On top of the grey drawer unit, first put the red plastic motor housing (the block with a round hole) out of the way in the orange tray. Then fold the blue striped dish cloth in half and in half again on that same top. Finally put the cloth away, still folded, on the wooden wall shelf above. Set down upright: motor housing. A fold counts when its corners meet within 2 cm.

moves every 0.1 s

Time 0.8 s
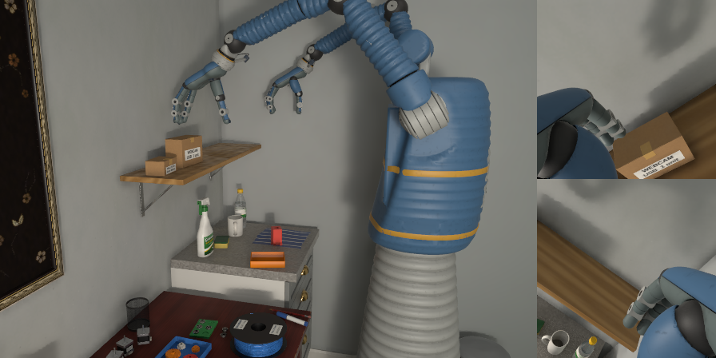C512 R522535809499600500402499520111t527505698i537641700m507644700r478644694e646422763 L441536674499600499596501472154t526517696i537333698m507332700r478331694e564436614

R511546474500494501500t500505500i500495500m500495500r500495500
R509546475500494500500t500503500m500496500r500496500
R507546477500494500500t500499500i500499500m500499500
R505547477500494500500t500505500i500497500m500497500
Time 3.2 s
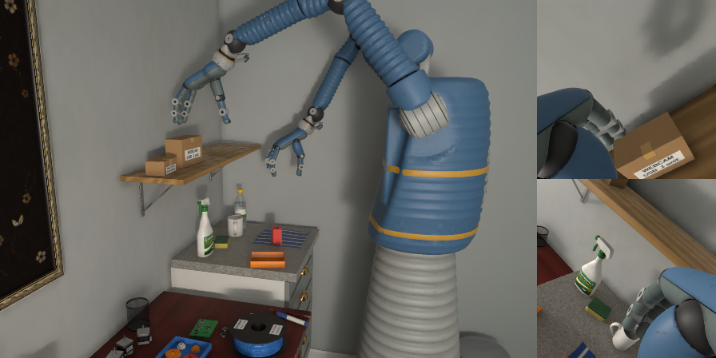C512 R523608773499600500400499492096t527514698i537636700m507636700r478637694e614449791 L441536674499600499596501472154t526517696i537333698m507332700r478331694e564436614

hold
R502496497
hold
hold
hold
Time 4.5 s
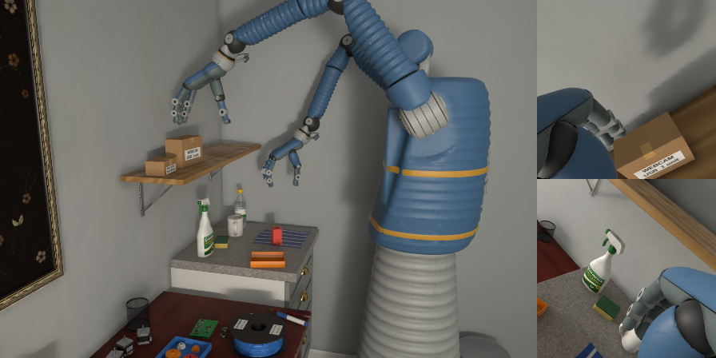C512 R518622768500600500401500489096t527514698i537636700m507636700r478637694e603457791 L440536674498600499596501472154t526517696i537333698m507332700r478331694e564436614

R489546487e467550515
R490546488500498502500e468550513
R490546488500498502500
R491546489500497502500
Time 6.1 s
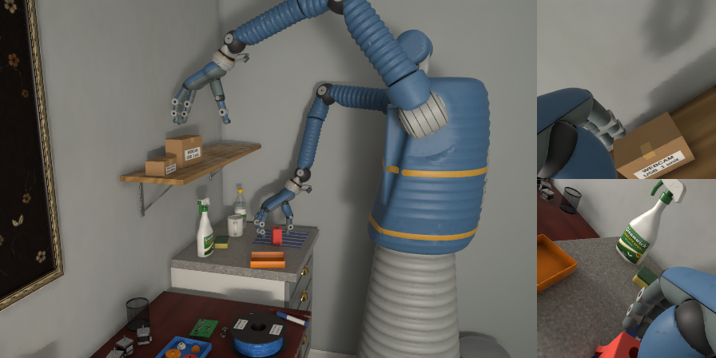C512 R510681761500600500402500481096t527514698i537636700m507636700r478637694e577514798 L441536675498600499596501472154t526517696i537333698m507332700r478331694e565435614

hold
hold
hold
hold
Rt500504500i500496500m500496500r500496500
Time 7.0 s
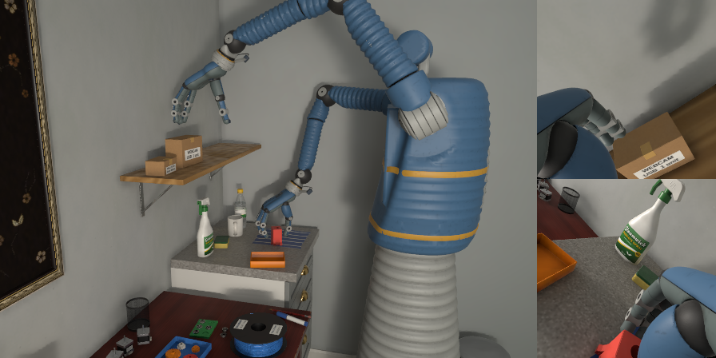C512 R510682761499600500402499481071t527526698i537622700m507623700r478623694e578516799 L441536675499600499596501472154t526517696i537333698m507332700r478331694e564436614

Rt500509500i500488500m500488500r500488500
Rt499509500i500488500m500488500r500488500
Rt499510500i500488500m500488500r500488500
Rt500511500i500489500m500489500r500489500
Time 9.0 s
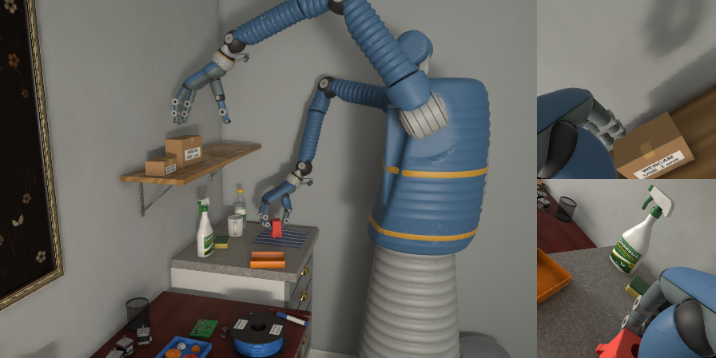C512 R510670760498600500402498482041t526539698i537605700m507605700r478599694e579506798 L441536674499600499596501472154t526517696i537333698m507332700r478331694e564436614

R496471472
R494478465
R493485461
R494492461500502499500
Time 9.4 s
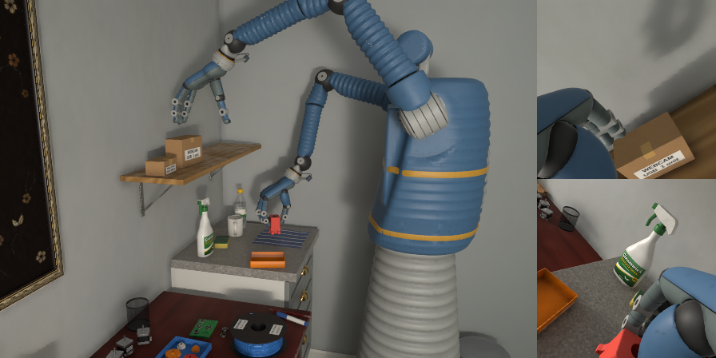C512 R508664749498600500402498482041t526539698i537605700m507605700r478599694e574498789 L441536674499600499596501472154t526517696i537333698m507332700r478331694e564436614

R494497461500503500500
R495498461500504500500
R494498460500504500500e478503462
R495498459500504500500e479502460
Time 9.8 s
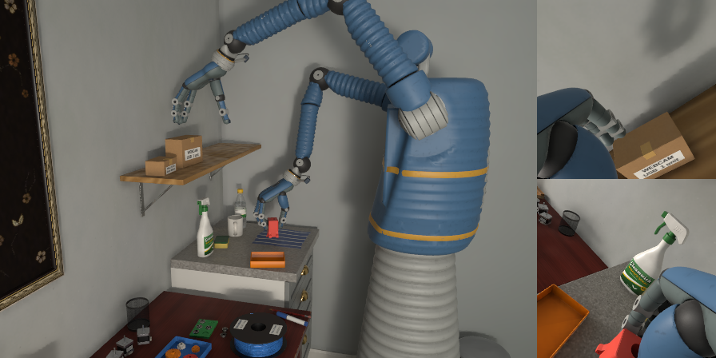C512 R505663736499600500401499487041t526539698i537605700m507605700r478599694e567496776 L441536674499600499596501472154t526517696i537333698m507332700r478331694e565436614

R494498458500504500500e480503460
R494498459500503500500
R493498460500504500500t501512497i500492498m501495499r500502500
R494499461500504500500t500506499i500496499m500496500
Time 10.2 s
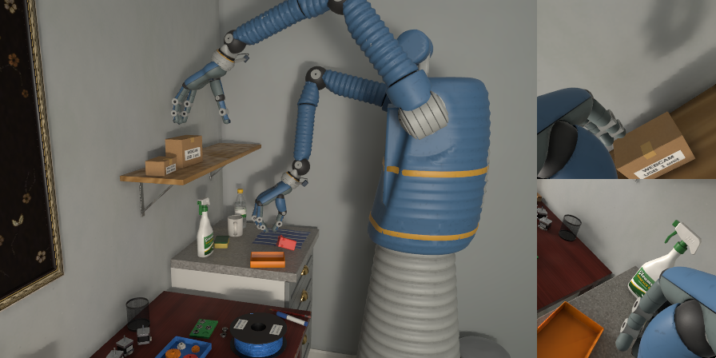C512 R503663723499600500400499492014t528555694i537594697m507598698r478600694e561496763 L441536674499600499596501472154t526517696i537333698m507332700r478331694e565435614

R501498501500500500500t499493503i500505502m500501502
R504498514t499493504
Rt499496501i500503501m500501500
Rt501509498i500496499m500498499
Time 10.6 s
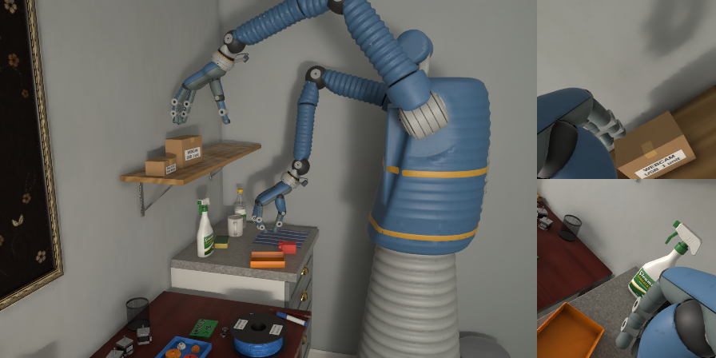C512 R503663724499600500400499491022t527551697i537598699m507599699r478601694e561495762 L440536674499600499596501472154t526517696i537333698m507332700r478331694e564435614

R502499502t501515496i500492498m500496498 L503498501
Rt499495502i500506501m500504501r500503500
R503498499501499501500t499481502i500517501m500514501r500511500
R506498499502497502500t499472502i500521501m500522501r500513500
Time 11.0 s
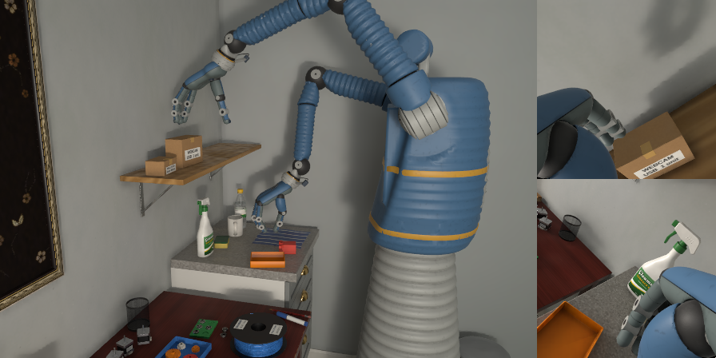C512 R503663725499600500400499491036t526545698i537606699m507607699r478608694e561496763 L441536674499600499596501472154t526517696i537333698m507332700r478331694e565435614

R511498500503493503500t500473500i500522500m500518500r500520500 L501498499
R516498501504490505500t500480500i500520500m500518500r500515500
R521498502506488506500m500512500r500514500 L502498501
R524499503507486507500
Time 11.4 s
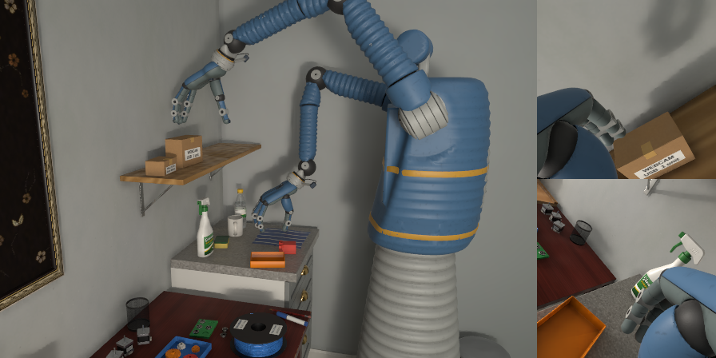C512 R508663725492600505402493479081t526521698i537629699m507629699r478628694e562496765 L441536674499600499596501472154t526517696i537333698m507332700r478331694e564435614

R525500503508485507500
R525501502508484507500
R525500501508484507500e501509508
R524499502508484507500e501509508
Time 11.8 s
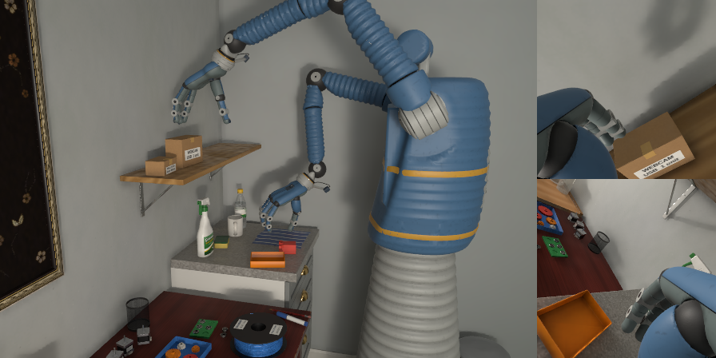C512 R515662726481597512409487460083t526520698i537629699m507630699r478630694e562498767 L441536674499600499596501472154t526517696i537333698m507332700r478331694e564436614

R523499502508484507500e500508506
R523499502508484507500
R523501502508484507500
R522501502508484507500
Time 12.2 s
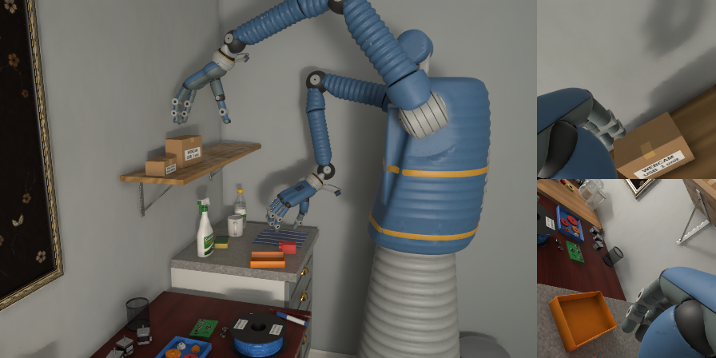C512 R522662727469594516420483442083t526520698i537629699m507630699r478630694e562500769 L441536674499600499596501472154t526517696i537333698m507332700r478331694e564435614

R521502502508484507500
R519501502508484507500
R519501502508484507500
R519501503508485507500
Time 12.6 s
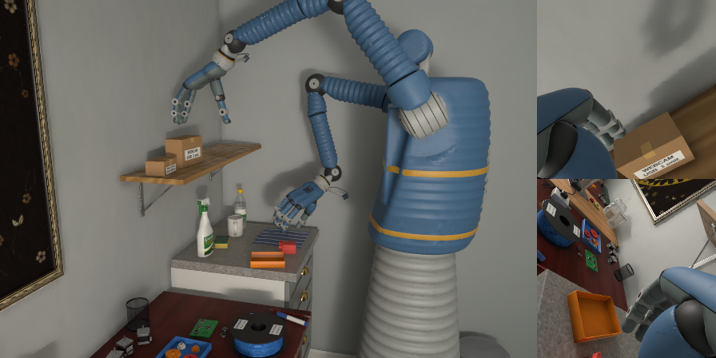C512 R528662728457589516434482427083t526520698i537629699m507630699r478630694e561504769 L441536674499600499596501472154t526517696i537333698m507332700r478331694e564435614

R518501502508484508500
R517502503509485508500
R516504503509484508500
R516507503509484507500
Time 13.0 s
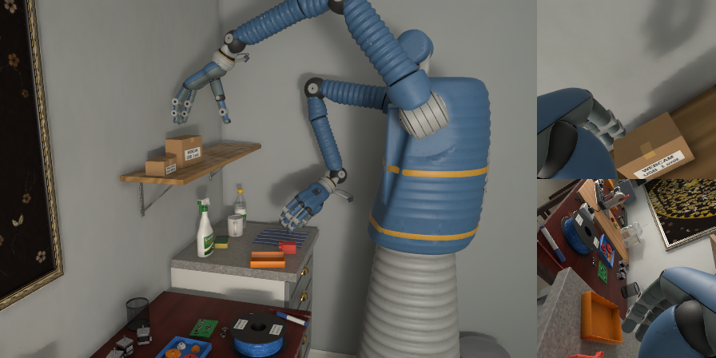C512 R533663729445582515451484414083t526520698i537629699m507630699r478630694e560508767 L441536674499600499596501472154t526517696i537333698m507332700r478331694e564435614

R515509504509484507500
R514511504508485507500
R514514503508485508500
R514516503508485508500
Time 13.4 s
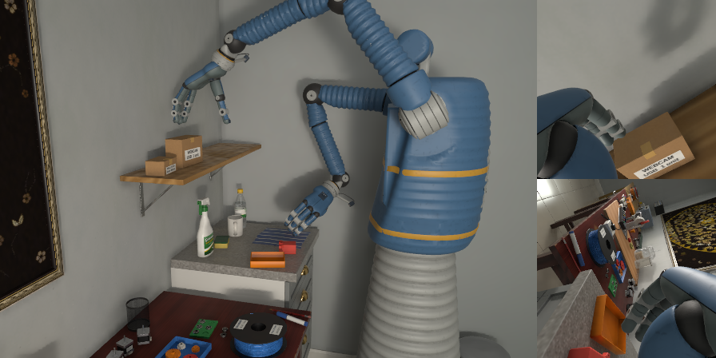C512 R537667730435575511470488405083t526520698i537629699m507630699r478630694e558515766 L441536674499600499596501472154t526517696i537333698m507332700r478331694e564435614

R514518503509484508500
R512517503509485508500
R510517503508486507500
R508516502507487506500
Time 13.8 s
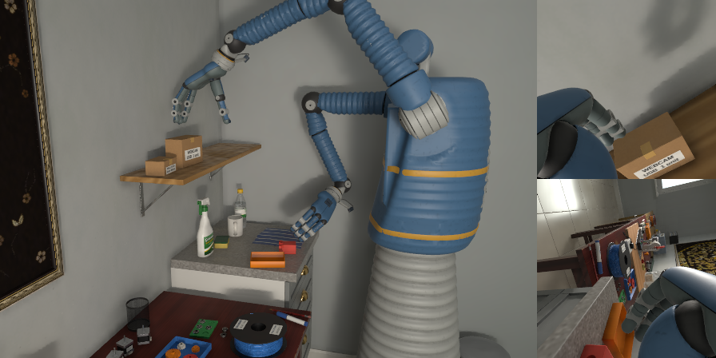C512 R540673731427568505489495401083t526520698i537629699m507630699r478630694e557524763 L441536674499600499596501472154t526517696i537333698m507332700r478331694e564435614

R506513501506489505500
R505509501505492504500
R504505500
hold
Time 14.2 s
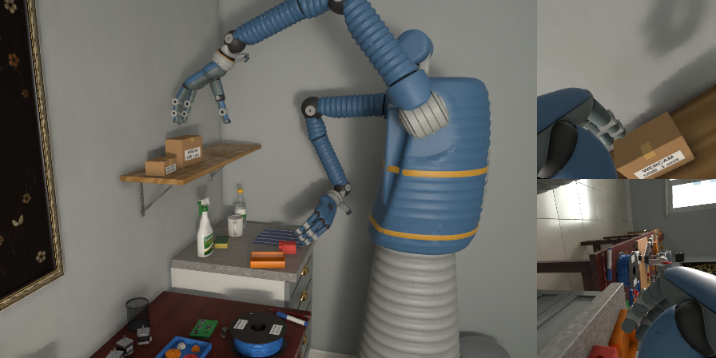C512 R541676731423564501498500400083t526520698i537629699m507630699r478630694e556530761 L441536674499600499596501472154t526517696i537333698m507332700r478331694e564435614

R502499499501500500500
hold
hold
hold
R499500500
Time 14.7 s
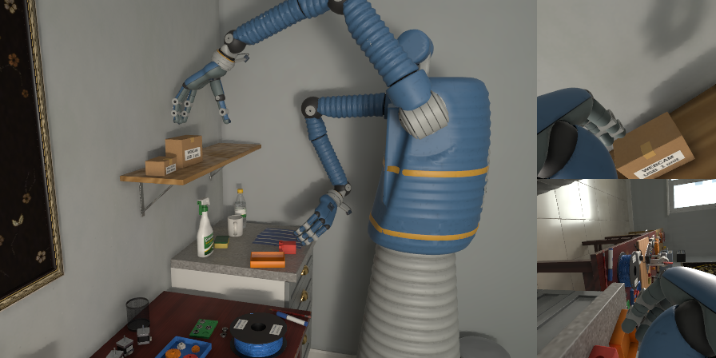C512 R542676731423564501498500400083t526520698i537629699m507630699r478630694e556530761 L441536674499600499596501472154t526517696i537333698m507332700r478331694e564436614

R498501500
R497503500
R496503499
R496504499
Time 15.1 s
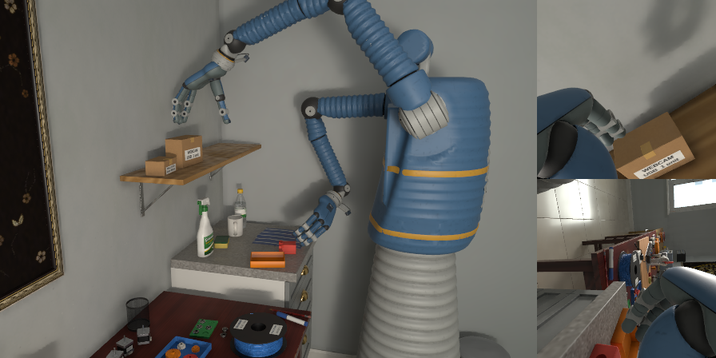C512 R540677731423564501498500400083t526520698i537629699m507630699r478630694e556530761 L441536674499600499596501472154t526517696i537333698m507332700r478331694e564436614

R495504499
R496504499
R496504499
R496503499
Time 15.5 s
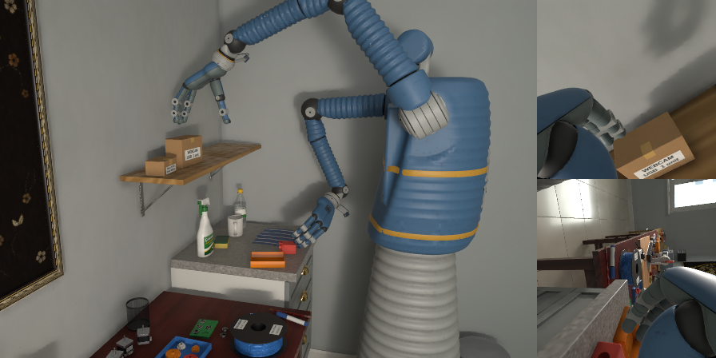C512 R539679731423564501498500400083t526520698i537629699m507630699r478630694e556532761 L441536674499600499596501472154t526517696i537333698m507332700r478331694e564435614

R496504499
R495503499
R496504499
R496503500
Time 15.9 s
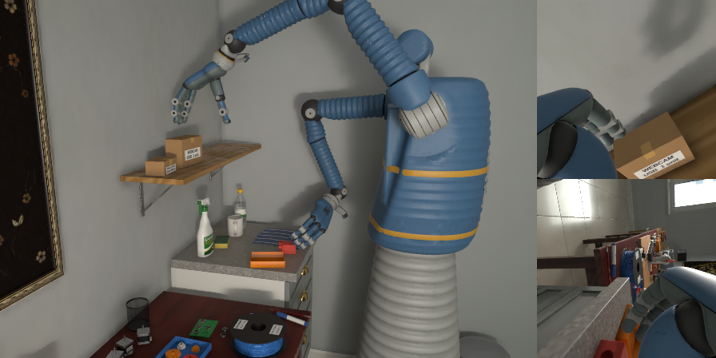C512 R537681731423564501498500400083t526520698i537629699m507630699r478630694e556533760 L441536674499600499596501472154t526517696i537333698m507332700r478331694e564435614

R496503500
R496503500
R496503499
R497504499
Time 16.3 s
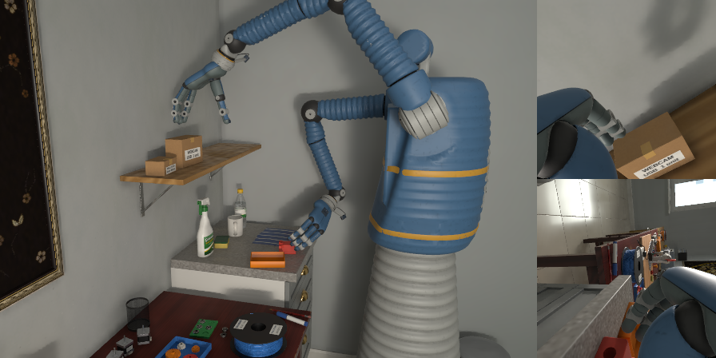C512 R535682732423564501498500400083t526520698i537629699m507630699r478630694e556534760 L441536674499600499596501472154t526517696i537333698m507332700r478331694e564435614

R496503499
R496503499
R496503499
R497504499
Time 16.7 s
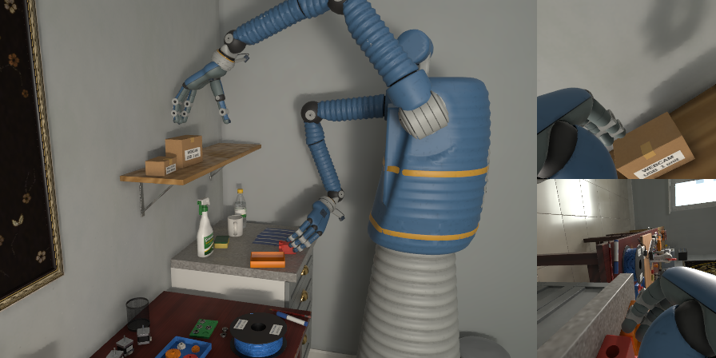C512 R533684732423564501498500400083t526520698i537629699m507630699r478630694e556535760 L441536674499600499596501472154t526517696i537333698m507332700r478331694e564435614

R497504500
R496503500
R496503500
R496502500
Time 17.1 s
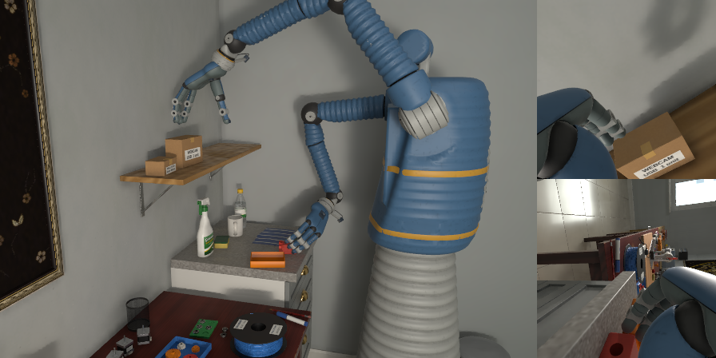C512 R532686732423564501498500400083t526520698i537629699m507630699r478630694e556536760 L441536674499600499596501472154t526517696i537333698m507332700r478331694e564435614

R496503499500500499500
R496503499
R496503499
hold
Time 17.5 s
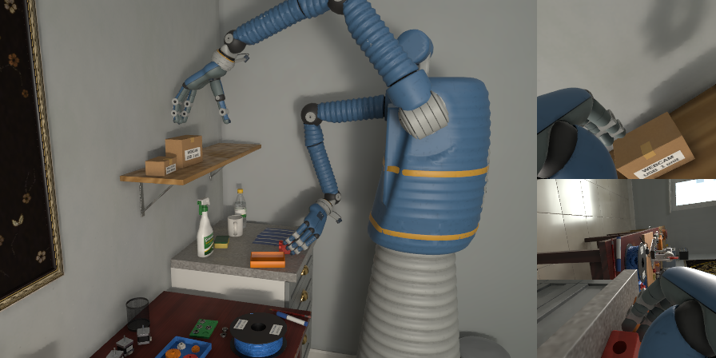C512 R530688732424565501498500400083t526520698i537629699m507630699r478630694e556537759 L441536674499600499596501472154t526517696i537333698m507332700r478331694e564435614

hold
hold
Rt500505500i500498500m500498500r500497500
Rt500513500i500489500m500489500r500489500
Rt500513500i500488500m500488500r500488500
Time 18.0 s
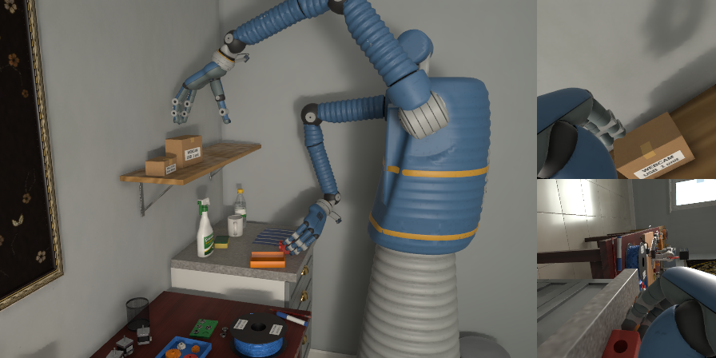C512 R530688732424565501498500400074t526526698i537626699m507626699r478626694e556537759 L441536674499600499596501472154t526517696i537333698m507332700r478331694e564435614

Rt500511500i500488500m500488500r500488500
Rt500509500i500489500m500488500r500487500
Rt500508500i500490500m500488500r500489500
Rt500499500i500502500m500501500r500498500
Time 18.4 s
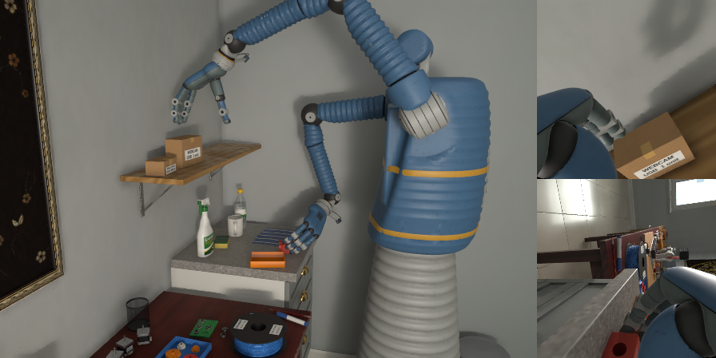C512 R530688732424565501498500400053t526534698i537613700m507614700r478611694e556537759 L441536674499600499596501472154t526517696i537333698m507332700r478331694e564435614

Rt501505499i500502500m500502499
Rt501510497i500499499m500501498
Rt501510498i500496499m500498499
Rt500510499i500492499m500494499r500499500
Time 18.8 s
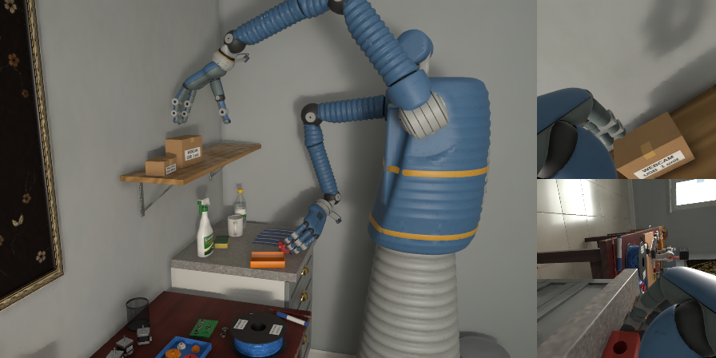C512 R530688732424565501498500400053t527536697i537615700m507616699r478611694e556537759 L441536674499600499596501472154t526517696i537333698m507332700r478331694e564435614

Rt500509499r500498500
hold
Rt501511498
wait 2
R501497499
R501495499
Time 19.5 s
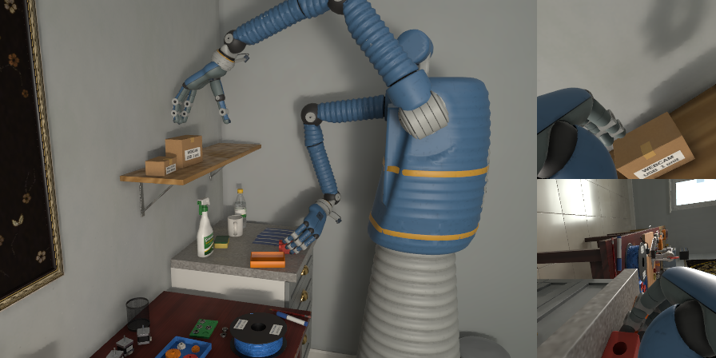C512 R530688732424565501498500400052t527536698i537614700m507614700r478609694e556537759 L441536674499600499596501472154t526517696i537333698m507332700r478331694e564435614

R500492499
R500490500
R500488500
R501488500
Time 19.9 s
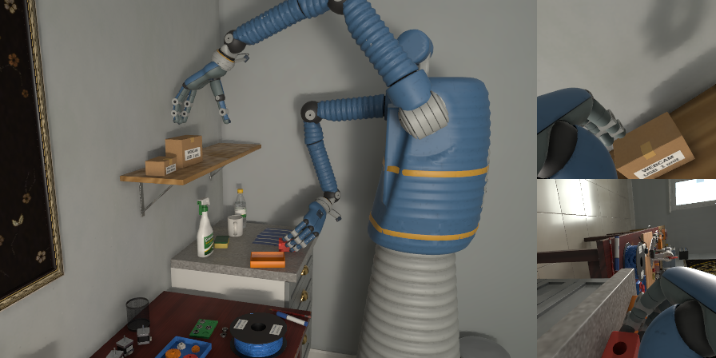C512 R530685732424565501498500400052t527536698i537614700m507614700r478609694e555535759 L441536674499600499596501472154t526517696i537333698m507332700r478331694e564435614

R501490499
R501493499
hold
R501497499
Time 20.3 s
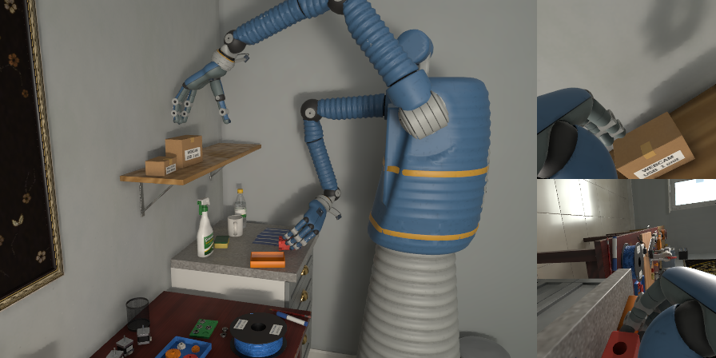C512 R530683732424565501498500400052t527536698i537614700m507614700r478609694e555532759 L441536674499600499596501472154t526517696i537333698m507332700r478331694e564435614

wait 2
R500495498499501499500
R500491498498502498500
R499485498496504496500
R499481498494506494500
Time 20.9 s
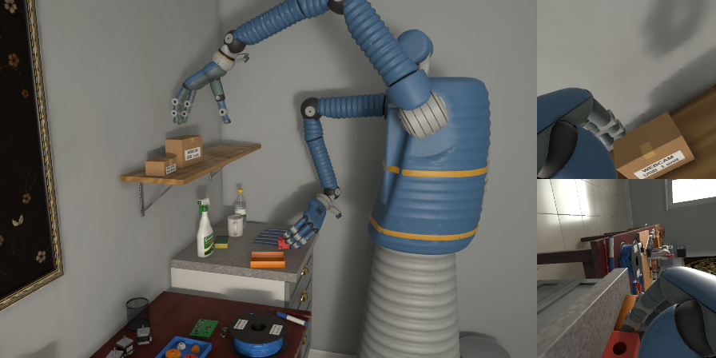C512 R529681732425566502496498400052t527536698i537614700m507614700r478609694e555530759 L441536674499600499596501472154t526517696i537333698m507332700r478331694e564435614

R498477496492507492500
R497474495491508491500t500510498m501495499e504471510
R496475495490509491500
R496478495490509491500
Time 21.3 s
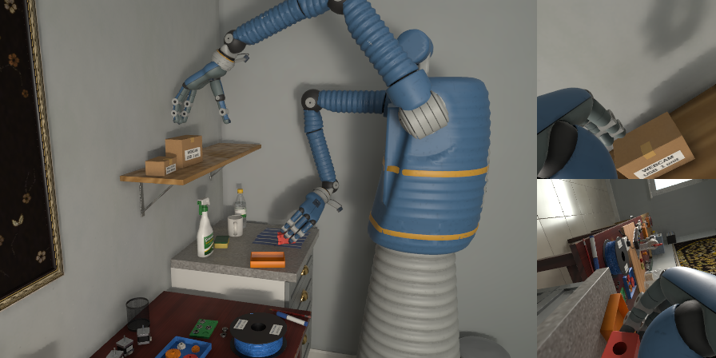C512 R529674731432574502486490402052t527536698i537614700m507614700r478609694e556520762 L441536674499600499596501472154t526517696i537333698m507332700r478331694e564435614

R495483496490509491500
R495487496490509491500
R494489495490509491500
R493490494489509491500
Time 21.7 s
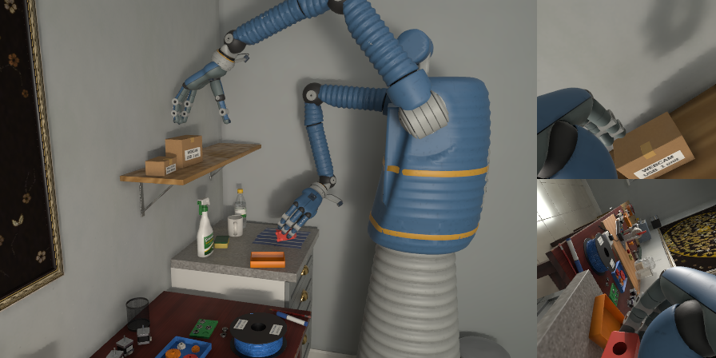C512 R527670730442581500473481406052t527536698i537614700m507614700r478609694e558513765 L441536674499600499596501472154t526517696i537333698m507332700r478331694e564435614

R493491493489509491500
R493493493490509491500
R492493493490510491500
R491494493490510491500
